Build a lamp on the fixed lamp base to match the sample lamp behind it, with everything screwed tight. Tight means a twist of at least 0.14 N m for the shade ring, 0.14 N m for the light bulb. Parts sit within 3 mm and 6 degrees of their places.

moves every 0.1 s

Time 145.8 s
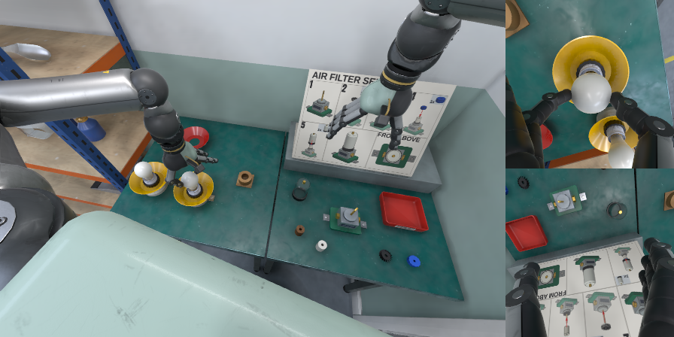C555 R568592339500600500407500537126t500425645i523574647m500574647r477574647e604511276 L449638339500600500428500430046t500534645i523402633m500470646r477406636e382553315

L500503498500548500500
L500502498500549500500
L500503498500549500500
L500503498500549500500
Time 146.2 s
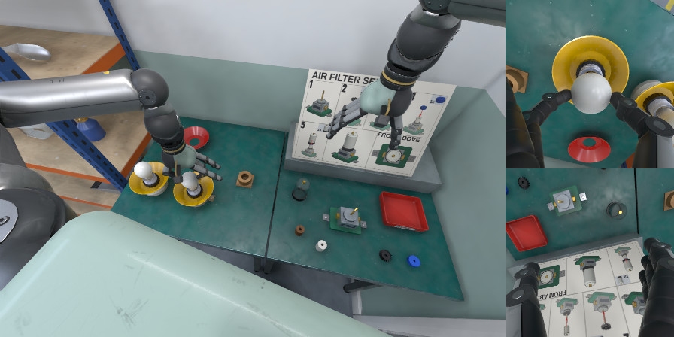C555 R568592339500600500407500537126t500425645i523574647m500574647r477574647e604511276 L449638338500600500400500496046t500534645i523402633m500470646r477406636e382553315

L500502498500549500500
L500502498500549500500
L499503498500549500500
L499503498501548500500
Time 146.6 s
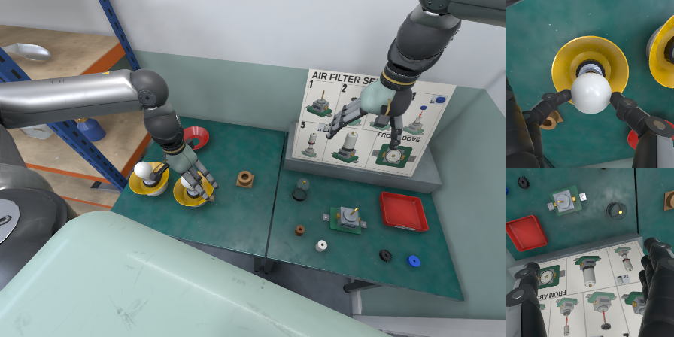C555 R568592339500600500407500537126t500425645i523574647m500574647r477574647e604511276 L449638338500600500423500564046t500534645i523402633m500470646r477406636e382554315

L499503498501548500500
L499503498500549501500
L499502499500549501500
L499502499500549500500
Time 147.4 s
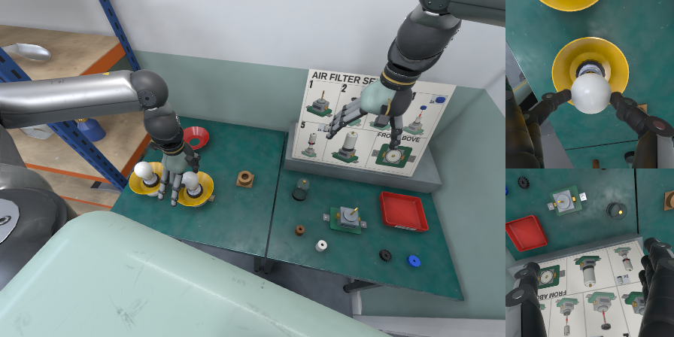C555 R568592339500600500407500537126t500425645i523574647m500574647r477574647e604511276 L448639338500600500556500583046t500534645i523402633m500470646r477406636e382553315

L499502499500549500500
L499502499500549500500
L499502500500549500500
L499502500500548500500
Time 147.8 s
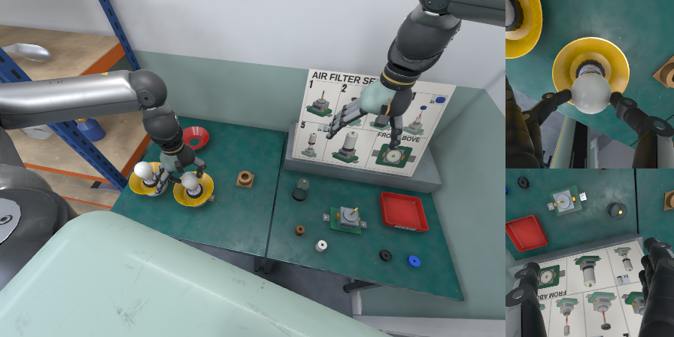C555 R568592339500600500407500537126t500425645i523574647m500574647r477574647e604511276 L448639338500600500597500524046t500534645i523402633m500470646r477406636e382554314

L499503499500548500500
L499503499500548500500
L500502500501546501500
L500502500501542501500
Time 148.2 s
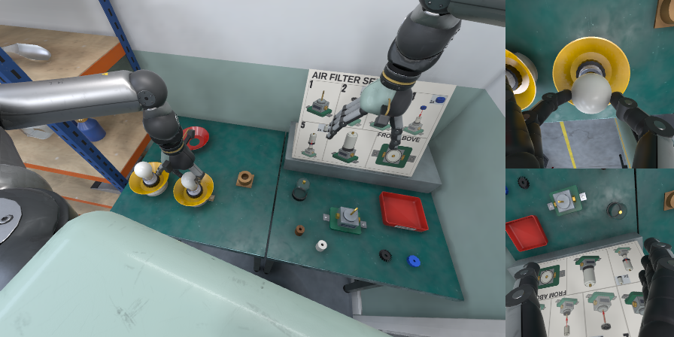C555 R568592339500600500407500537126t500425645i523574647m500574647r477574647e604511276 L448639338500600500590500456046t500534645i523402633m500470646r477406636e382554314

L500502500500534500500
L500502499500524500500
L500502499500513500500
L500502499500505501500
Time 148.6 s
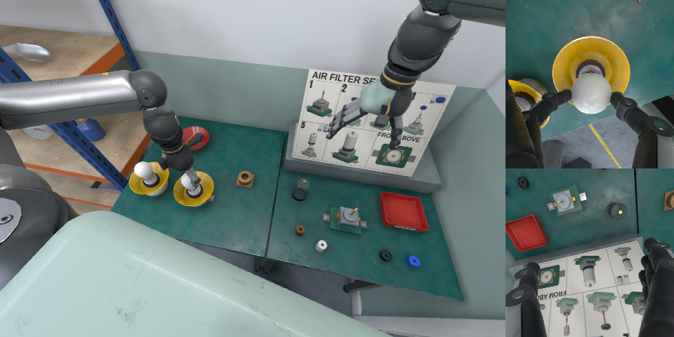C555 R568592339500600500407500537126t500425645i523574647m500574647r477574647e604511276 L448639338500600500573500431046t500535645i523402633m500470646r477406636e382554314

hold
hold
L500501499500500500500t500495499i500501500m500506499
L500500498t500498500i500501500m500502500
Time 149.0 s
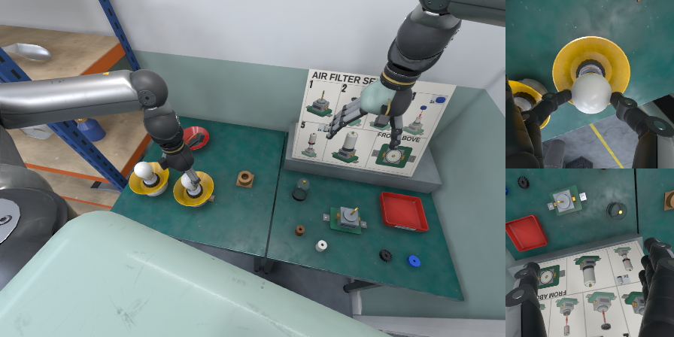C555 R568592339500600500407500537126t500425645i523574647m500574647r477574647e604511276 L448639338500600500572500431047t500535645i523403634m500470646r477406636e382554314

L500499499t500501500i500499500m500499500
L500499499500498500500
L500499499500490500500t500501500m500499500
L500498498501480500500t500501500m500499500
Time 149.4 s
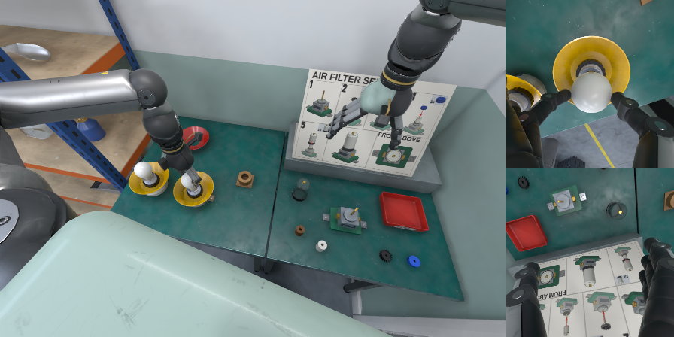C555 R568592339500600500407500537126t500425645i523574647m500574647r477574647e604511276 L448638338500600500579500439050t500536645i523402633m500469646r477406636e382553314

L501498498501469500500t500503500m500497500
L501499498500461500500t500507500i500499500m500492500r500497498
L501499499500454500500t500509500i500497498m500489500r500495496
L501499499500450500500t500506500i500497497m500491501r500494495
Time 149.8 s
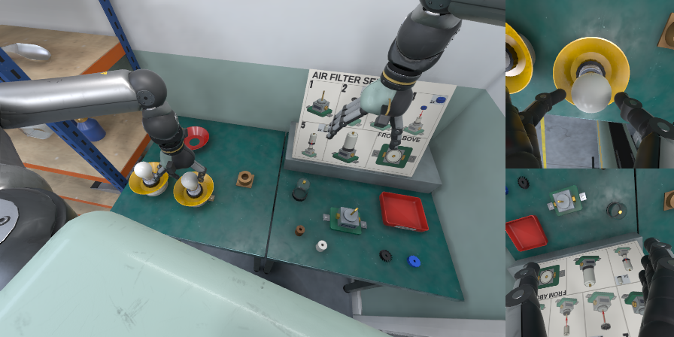C555 R568592339500600500407500537126t500425645i523574647m500574647r477574647e604511276 L448638338500600500600500497064t500542645i523400631m500460646r477402633e382553314

L501499498500449500500i500497498r500495496
L500499498500449500500r500496497
L500499498500448500500t500501500
L501499498500448500500
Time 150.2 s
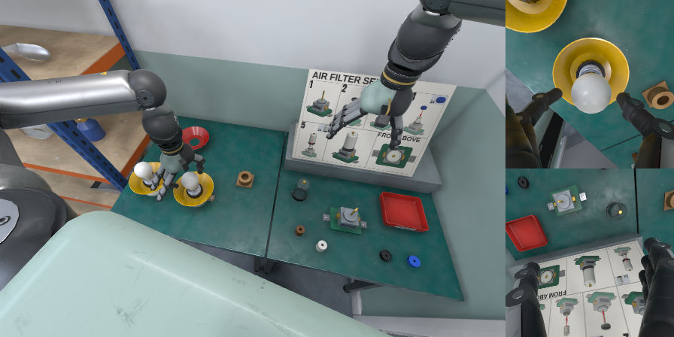C555 R568592339500600500407500537126t500425645i523574647m500574647r477574647e604511276 L448638338500600500572500569069t500544645i523398630m500457647r477398629e382553314

L501499498500449500500i500499499
L502499498500449500500
L502499498500449500500
L502500499500448500500
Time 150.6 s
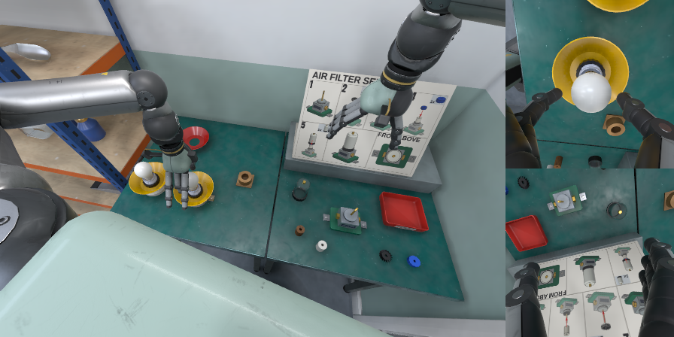C555 R568592339500600500407500537126t500425645i523574647m500574647r477574647e604511276 L449638337500600500503500600070t500544645i523398629m500457647r477398630e382553314

L501500499500448500500
L500499499500448500500
L500499499500448500500
L501499499500448500500
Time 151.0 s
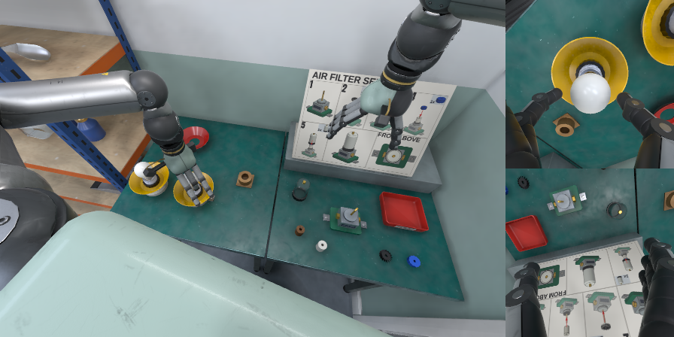C555 R568592339500600500407500537126t500425645i523574647m500574647r477574647e604511276 L449639338500600500430500572070t500544645i523398629m500457647r477398630e382553314

L501499500500448500500
L501499500500449500500
L501499499500449500500
L501499499500448500500
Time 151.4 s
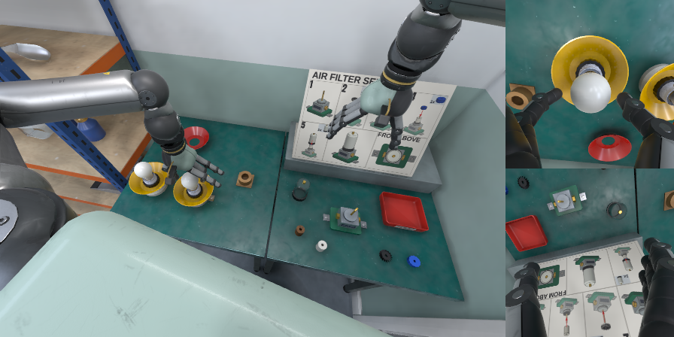C555 R568592339500600500407500537126t500425645i523574647m500574647r477574647e604511276 L449639338500600500400500502070t500544645i523398629m500457647r477398630e383553315

L500499499500448500500
L500500499500448500500
L500499499500449500500
L500499499500449500500
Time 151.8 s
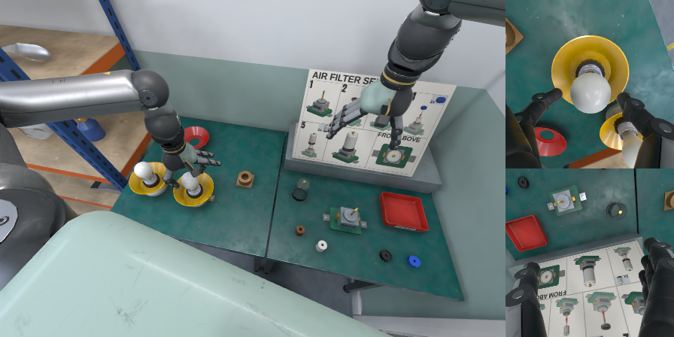C555 R568592339500600500407500537126t500425645i523574647m500574647r477574647e604511276 L449639338500600500428500430070t500544645i523398629m500457647r477398630e383553315

L500499499500452500500
L500499499500456500500
L500498499501465500500
L500498499501475500500
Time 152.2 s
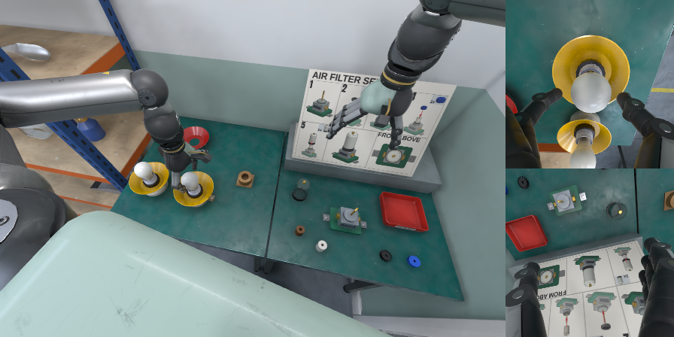C555 R568592339500600500407500537126t500425645i523574647m500574647r477574647e604511276 L448638338500600500481500402070t500544645i523398629m500457647r477398630e382553315

L500499498500487500500
L501499498500496500500
L501499499
Lt500498500m500502500
Lm500503500
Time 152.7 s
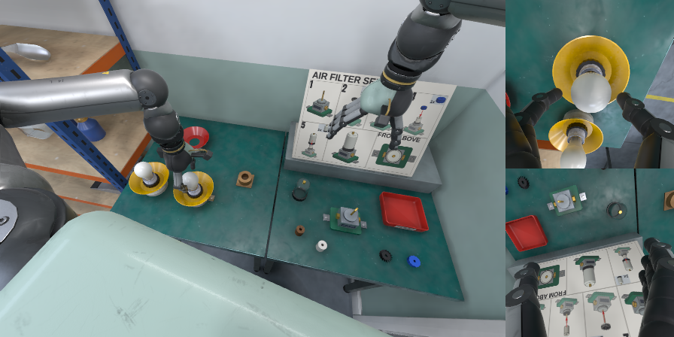C555 R568592339500600500407500537126t500425645i523574647m500574647r477574647e604511276 L449638338500600500488500401069t500544645i523398629m500457647r477398630e382553314

Lt500493500i500503502m500510499r500501501
Lt500498500i500499500m500502500r500500499
Lt500494500i500501501m500507499r500501500
Lt500499500i500498499m500501500r500499499
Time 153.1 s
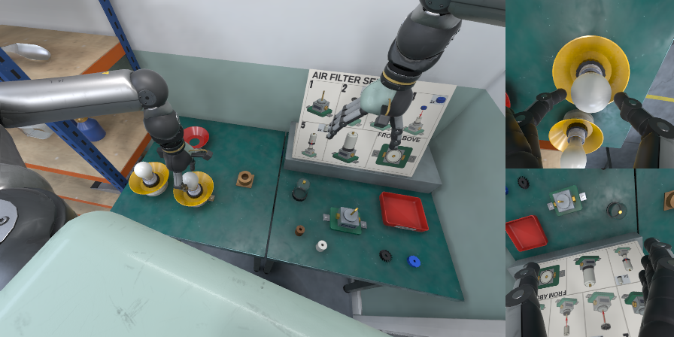C555 R568592339500600500407500537126t500425645i523574647m500574647r477574647e604511276 L449638338500600500488500401059t500540645i523398630m500463646r477400632e382553314

Lt500496500m500505500
Lt500494500m500505500
Lt500490500
Lt500495500m500505500
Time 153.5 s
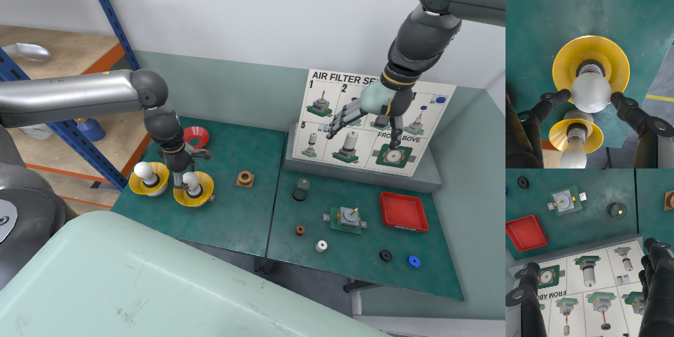C555 R568592339500600500407500537126t500425645i523574647m500574647r477574647e604511276 L449638338500600500488500401049t500535645i523397629m500468646r477400631e382553314

Lt500499500m500502500
Lt500496499i500501501m500510498r500499499
Li500503503r500501501
Lt500494499i500504503r500502501
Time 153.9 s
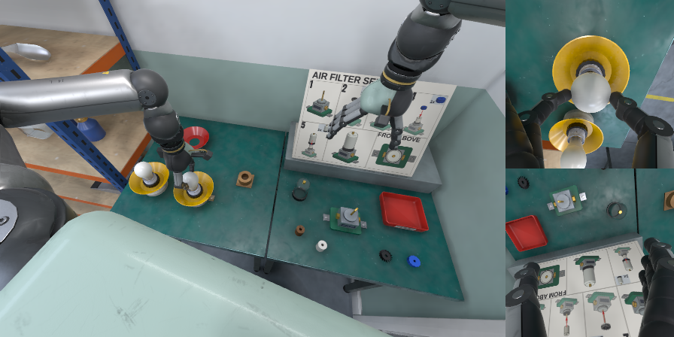C555 R568592339500600500407500537126t500425645i523574647m500574647r477574647e604511276 L449638338500600500488500401046t500534645i523398630m500470646r477400632e382553315

Li500504503r500502501
Li500503502r500501501
Li500505503r500504503
hold
